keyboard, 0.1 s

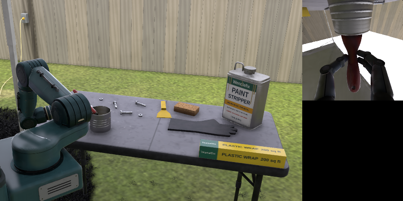R -252 567 1239, 90 -15 40, -41 0 91, 17, tips 0 -16 122, 10 15 123, -10 15 123. Camera 696, 2 40 92, 100 -4 0

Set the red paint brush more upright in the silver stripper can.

> d1 r3 k1 j2 x15
